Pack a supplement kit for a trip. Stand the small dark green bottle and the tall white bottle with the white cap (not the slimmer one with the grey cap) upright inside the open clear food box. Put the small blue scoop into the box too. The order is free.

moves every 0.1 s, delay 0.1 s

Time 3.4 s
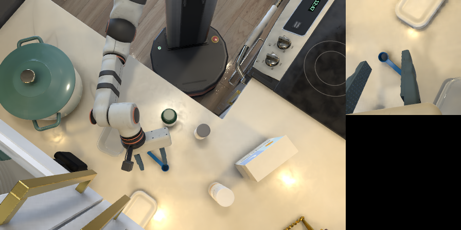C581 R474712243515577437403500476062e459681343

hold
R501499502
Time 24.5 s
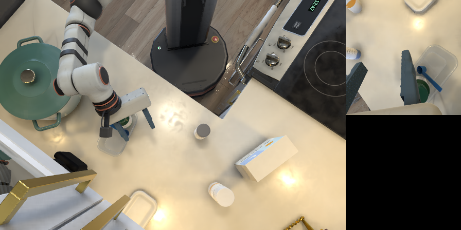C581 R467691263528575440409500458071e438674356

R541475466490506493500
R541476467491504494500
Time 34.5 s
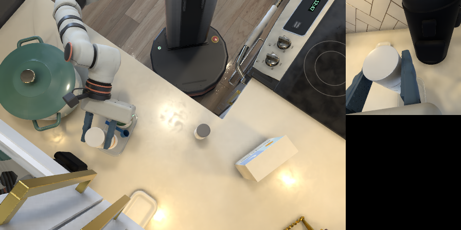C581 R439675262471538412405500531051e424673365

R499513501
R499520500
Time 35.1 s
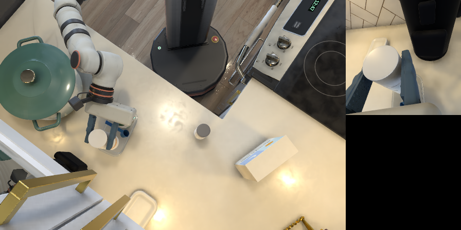C581 R439688262471538412405500531051e423673369

R501517501
R501513501
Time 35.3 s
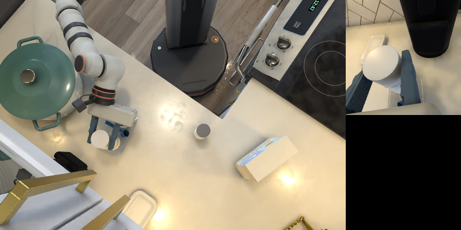C581 R439692262471538412405500531051e423674369

R501509501500500500522
R501504501
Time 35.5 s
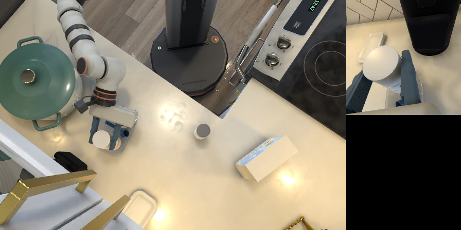C581 R439695262471538412405500531051e424675369

hold
hold
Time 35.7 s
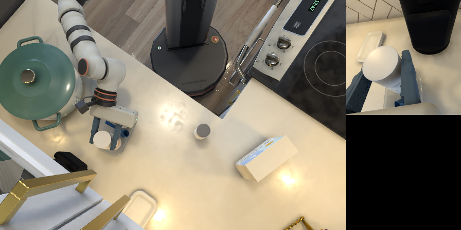C581 R438696262471538412405500531070e424676369

hold
hold
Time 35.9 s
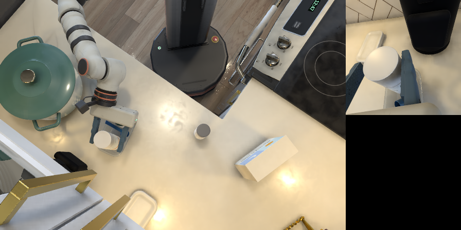C581 R439696262471538412405500531073e424676369

R499494501
R497487502
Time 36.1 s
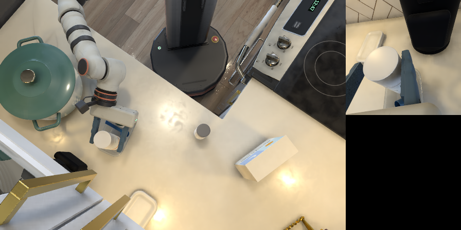C581 R438696262471538412405500531073e424676369

R497479502
R498471502
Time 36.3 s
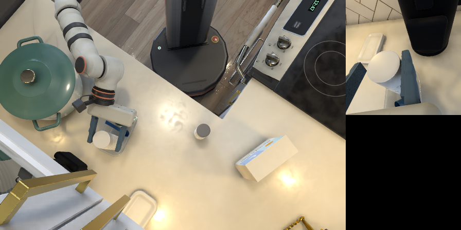C581 R437692262471538412405500531073e423672370

R499465501
R499464501
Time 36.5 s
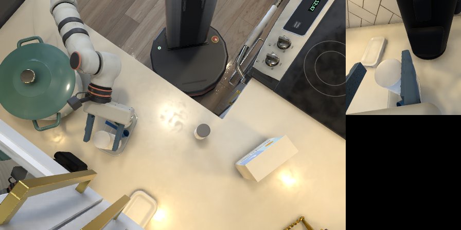C581 R437685263471538412405500531073e422668370

R500471501
R501481500
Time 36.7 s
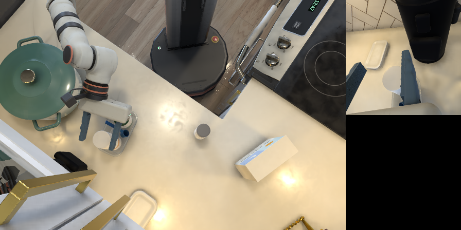C581 R436678263471538412405500531073e422666369

R501490500
hold
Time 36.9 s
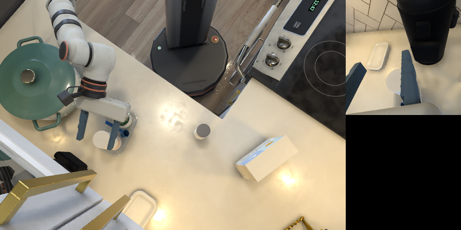C581 R436674263472538412405500531073e422667369

hold
hold
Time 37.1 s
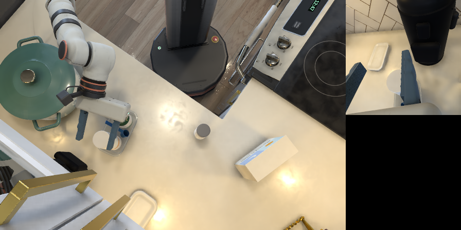C581 R436674263471538412405500531073e422666369

hold
hold
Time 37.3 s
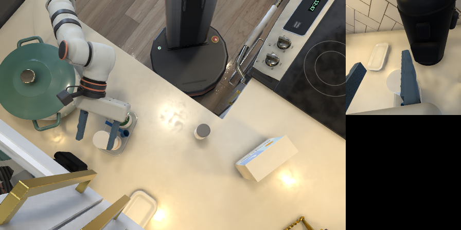C581 R436674263471538412405500531073e422666369

hold
hold
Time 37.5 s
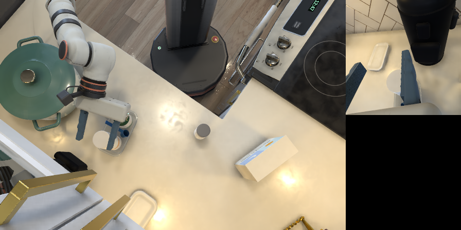C581 R436674263471538412405500531073e422667369

hold
hold
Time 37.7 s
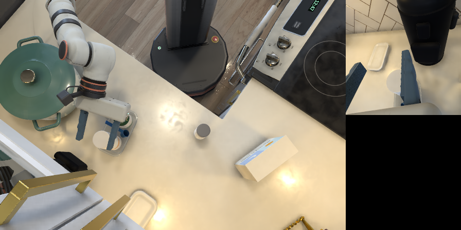C581 R436674263471538412405500531073e422667369

done
